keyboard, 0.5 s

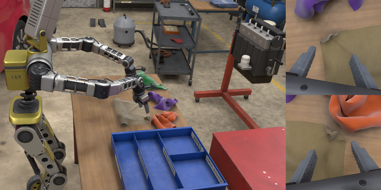R 84 1036 1687, 28 95 16, 54 -2 -84, 65. L 33 1038 1909, 32 95 -2, -10 1 -99, 65. Base. Camera 1130, 4 49 87, 100 -7 0

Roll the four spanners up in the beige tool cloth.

R> a30 r12 s20 k2 q17 j3 z12 L> a35 r14 s1 i1 e17 j3 z12
